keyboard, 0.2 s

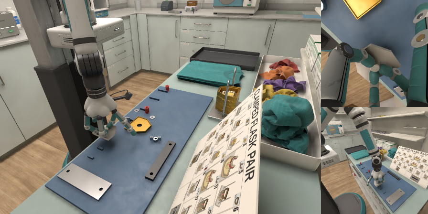R -210 438 532, 0 100 0, -49 0 -87, 13, tips 0 -13 132, 97 -32 142, 9 12 132, -9 12 132, -89 -29 145. Base. Camera 496, -2 54 84, 100 4 0

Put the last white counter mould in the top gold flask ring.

> d11 r3 w6 q2 x13
